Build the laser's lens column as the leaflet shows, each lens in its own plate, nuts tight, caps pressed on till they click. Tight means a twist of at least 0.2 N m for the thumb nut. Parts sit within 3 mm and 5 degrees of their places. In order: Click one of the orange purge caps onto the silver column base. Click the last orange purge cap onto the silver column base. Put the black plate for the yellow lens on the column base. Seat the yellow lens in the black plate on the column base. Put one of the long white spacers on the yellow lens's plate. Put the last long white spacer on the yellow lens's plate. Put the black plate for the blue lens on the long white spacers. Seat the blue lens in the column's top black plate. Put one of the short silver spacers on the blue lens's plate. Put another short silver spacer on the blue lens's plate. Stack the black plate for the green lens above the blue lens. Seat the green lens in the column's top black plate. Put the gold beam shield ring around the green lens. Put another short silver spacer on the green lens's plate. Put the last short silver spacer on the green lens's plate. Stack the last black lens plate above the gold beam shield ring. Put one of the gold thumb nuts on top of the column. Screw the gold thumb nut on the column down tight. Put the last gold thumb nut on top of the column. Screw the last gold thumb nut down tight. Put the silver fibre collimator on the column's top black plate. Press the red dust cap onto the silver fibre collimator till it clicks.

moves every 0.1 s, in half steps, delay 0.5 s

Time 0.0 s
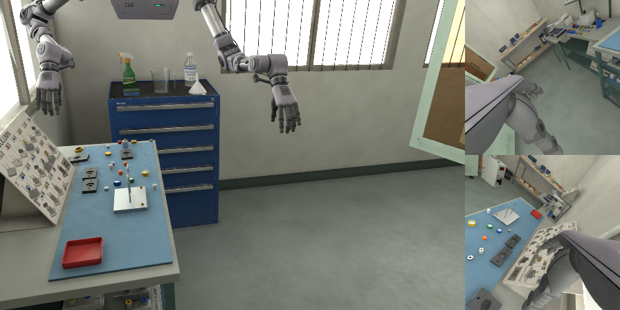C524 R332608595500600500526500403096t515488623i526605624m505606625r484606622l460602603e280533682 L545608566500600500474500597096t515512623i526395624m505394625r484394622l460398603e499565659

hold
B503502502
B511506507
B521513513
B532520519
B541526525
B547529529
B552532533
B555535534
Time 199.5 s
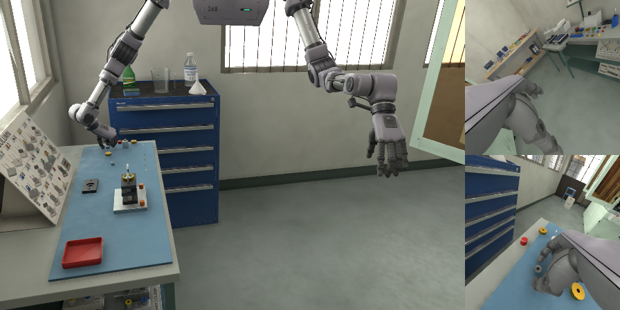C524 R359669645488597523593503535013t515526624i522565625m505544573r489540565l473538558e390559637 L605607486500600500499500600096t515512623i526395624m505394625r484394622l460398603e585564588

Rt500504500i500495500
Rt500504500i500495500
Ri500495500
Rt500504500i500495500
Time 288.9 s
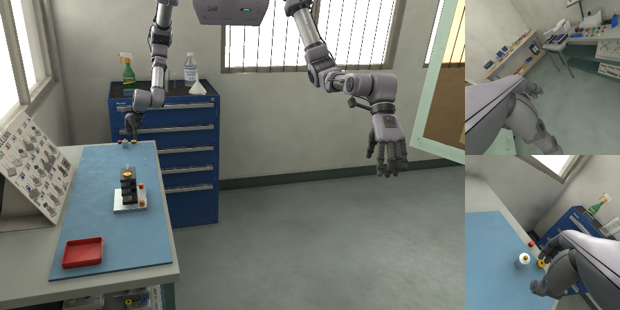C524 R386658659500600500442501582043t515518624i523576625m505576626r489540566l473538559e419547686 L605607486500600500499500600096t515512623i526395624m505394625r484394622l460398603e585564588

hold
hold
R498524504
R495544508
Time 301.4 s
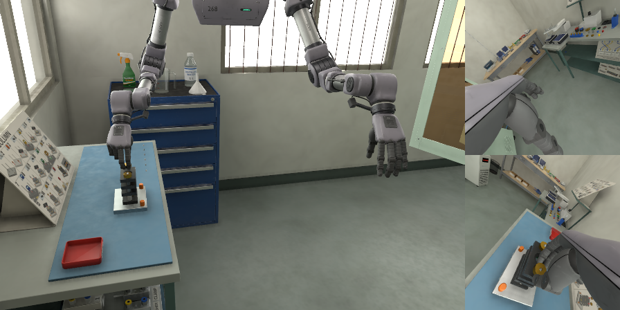C524 R412639539501600500481500402019t515528624i522563625m505562625r488543556l472541550e424574641 L606607486500600500499500600096t515512623i526395624m505394625r484394622l460398603e585564588

R500502500502614503500
R500502500504612502500
R500502500503614501500t502516496m500492497
R501502502503610501500t502519495i500493498m500491497
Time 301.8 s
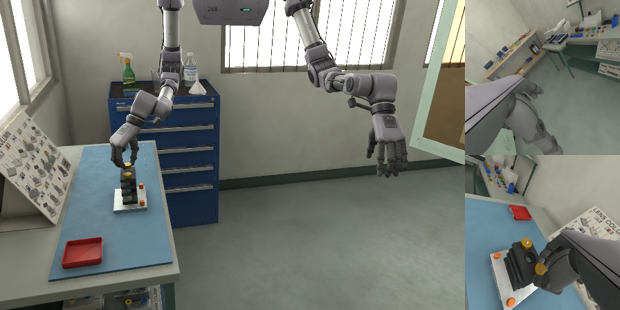C524 R412639539501600499422501437019t515528624i522563625m505562625r488543556l472541550e442578635 L605607486500600500499500600096t515512623i526395624m505394625r484394622l460398603e585564588

R501500502503610501500
R500500500504612500500t503519495
R501500502503606498500t503517495m500491496
R501500502503568498500t503516495
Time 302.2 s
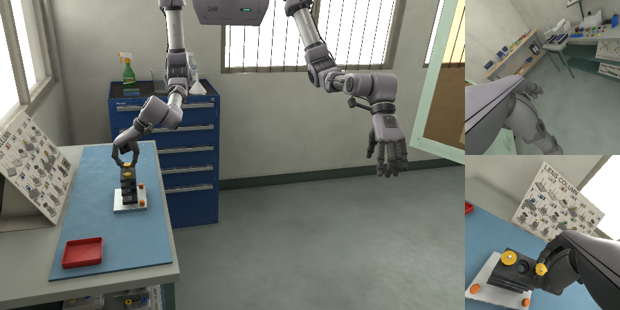C524 R412639539500600499403501524019t514528624i522563624m505562625r488543556l472541550e449578616 L605607486500600500499500600096t515512623i526395624m505394625r484394622l460398603e585564588

Rt503514496i500494498m500492496
Rt502513496m500493497
Rt502511497i500496499m500494498
Rt501507499i500497500m500496499
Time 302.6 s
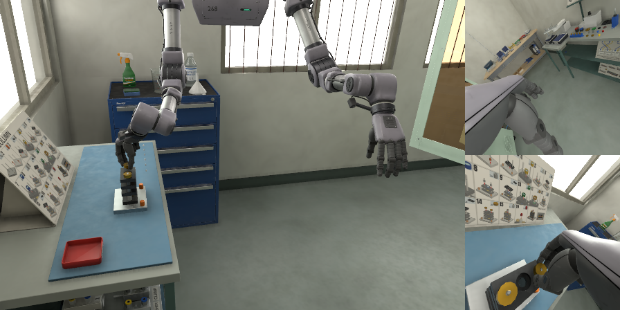C524 R412639539499600499440501580019t514529624i522563625m505562625r488543556l472541550e444574597 L605607486500600500499500600096t515512623i526395624m505394625r484394622l460398603e585564588

R500500500500490500500t500502500i500499500m500499500
R499502498500472500500t499500500i500500499m500500499
R499502498500440500500t500500499i500500499
R499500498500410500500t500499500i500501500m500501500
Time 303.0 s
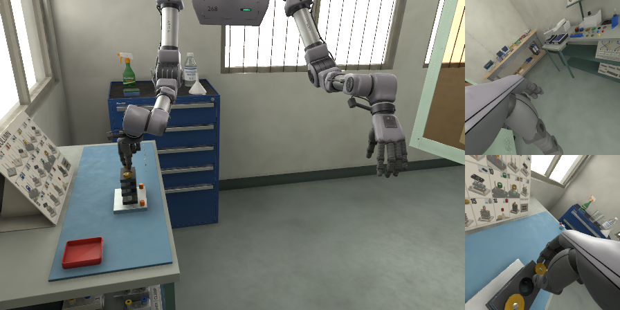C524 R412639539500600500450500586019t515528624i522563625m505562625r488543556l472541550e443573594 L605607486500600500499500600096t515512623i526395624m505394625r484394622l460398603e585564588

R500498500500392500500i500501500m500501500
R499498498498390501500t500497500i500503500m500503500
R500498500498388501500t500494500i501507500m500508500r500499503l500499503
R501498502498390501500t500495500i501506501r500498506l500499504
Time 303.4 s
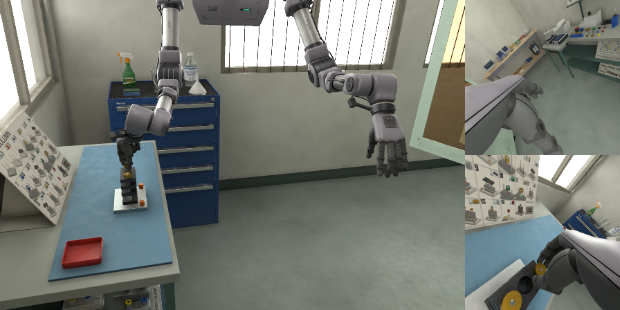C524 R412639539500600500432500574022t515527624i522564624m505563625r488543556l472541550e445575598 L605607486500600500499500600096t515512623i526395624m505394625r484394622l460398603e585564588

R500496500498390501500t500498500r500497507l500499504
R500496500497392499500r500499506l500499505
R500498500497390499500r500499504
R500498500499390498500l500499504
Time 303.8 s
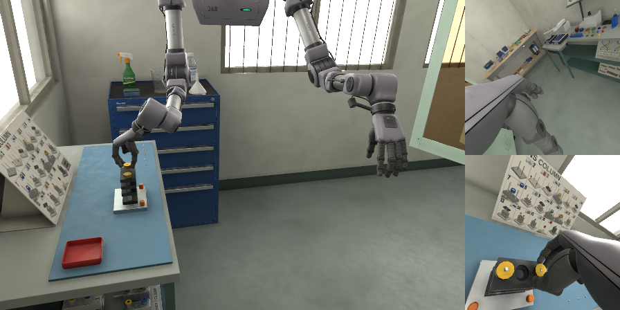C524 R412639539500600501400500493032t515522624i522569625m505569625r488542557l472540552e448578617 L605607486500600500499500600096t515512623i526395624m505394625r484394622l460398603e585564588

R500498500499392498500r500500502l500499503
R499498498498392497500
R500498500498390497500
R499496498498388497500
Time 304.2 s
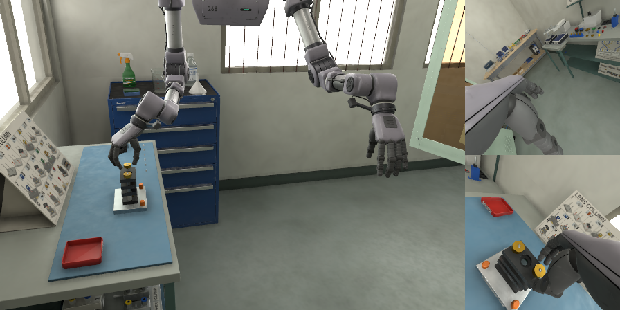C524 R412638539499600501428500431035t515521624i523571625m505572625r489540564l473539557e441578635 L605607486500600500499500600096t515512623i526395624m505394625r484394622l460398603e585564588

R500498500501390497500
R500500500501388497500
R502500499500390496500
R502500499500392496500
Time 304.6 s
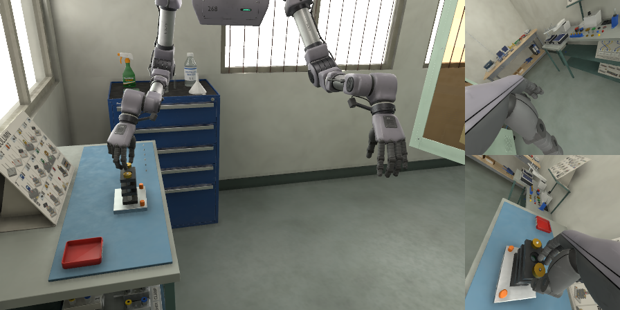C524 R412638539499600501498501400035t515522624i523571625m505572625r489540566l473538560e423574641 L605607486500600500499500600096t515512623i526395624m505394625r484394622l460398603e585564588

R499500498502390496500
R500500500502390496500
R502498499502390496500
R502500499502390499500
